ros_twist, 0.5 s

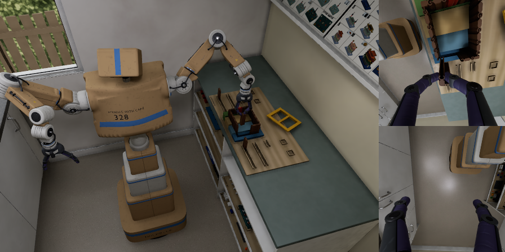R 255 -381 269, 0 0 -100, 0 100 0, 126, tips 0 -74 146, 0 74 147. L 108 623 206, 14 -3 -99, 18 98 -1, 3, tips 0 10 145, 0 -10 145. Base. Camera 1207 -2 1390, -66 18 -72, 27 96 -1

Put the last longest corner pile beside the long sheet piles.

right_twist: {linear: {x: 0.000, y: 0.000, z: 0.000}, angular: {x: 0.00, y: 0.00, z: 0.00}}
right_gripper: {position: 0.126}
right_thumb: {thumb_x: 0.000, thumb_y: 0.000, thumb_z: 0.000}
right_index: {index_x: 0.000, index_y: 0.000, index_z: 0.000}
left_twist: {linear: {x: -0.003, y: -0.018, z: -0.003}, angular: {x: -0.01, y: -0.01, z: 0.31}}
left_gripper: {position: 0.000}
left_thumb: {thumb_x: 0.000, thumb_y: 0.000, thumb_z: 0.000}
left_index: {index_x: 0.000, index_y: 0.000, index_z: 0.000}
cmd_vel: {linear: {x: 0.000, y: 0.000}, angular: {z: 0.000}}
